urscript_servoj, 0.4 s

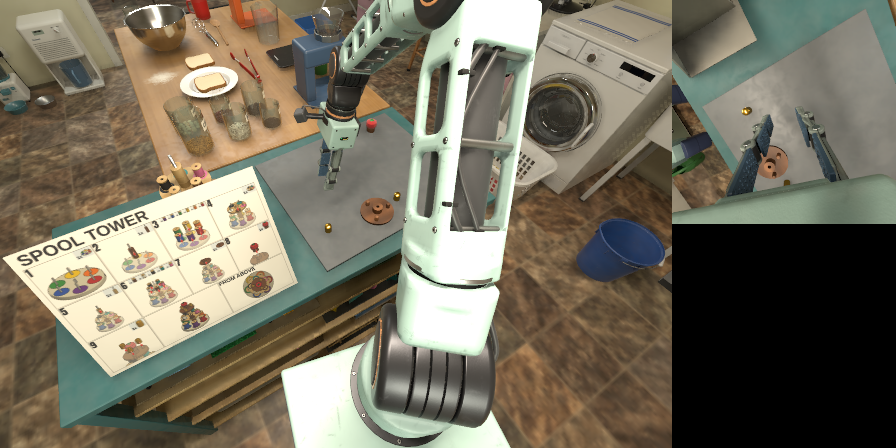R joints 27 38 24 99 -5 47 -96, 536 -33 121, 1 19 -98, 100 2 1, 42. Torso joints 430. Base. Head -18 54. Camera -11 113 696, 56 -18 -81, -30 -95 0
servoj([0.4740, 0.6607, 0.4102, 1.7247, -0.0806, 0.8193, -1.6750])
rq_move(177)
set_torso([0.430])
set_base([0.000, 0.000, 0.0000])
set_head([-0.3063, 0.9487])

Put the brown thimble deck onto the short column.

servoj([0.5562, 0.6267, 0.3297, 1.8224, -0.1950, 0.7428, -1.7614])
